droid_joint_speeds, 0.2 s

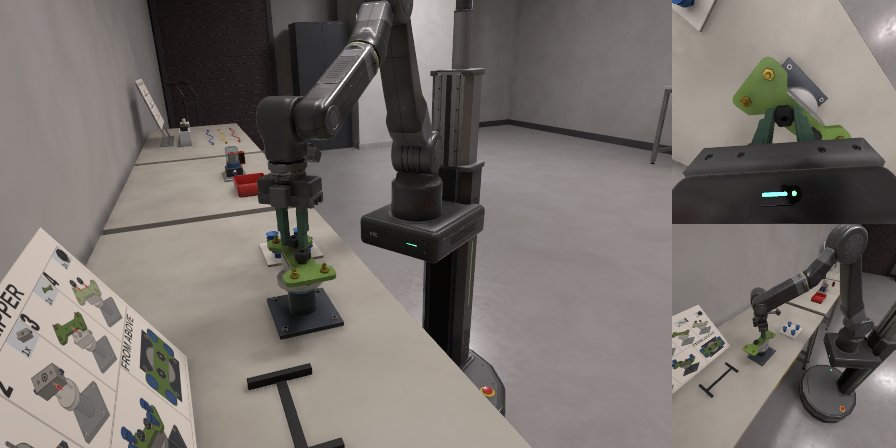R joints -14 39 76 0 64 -4, 598 69 1005, 0 0 -100, -31 95 0, 27. Torso joints 487. Base. Camera 1112 656 1323, -69 -64 -35, -67 74 -5

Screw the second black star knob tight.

[-0.01, 0.00, 0.00, -0.01, 0.01, 2.11, 0.88, 0.000, 0.000, 0.000, 0.00]
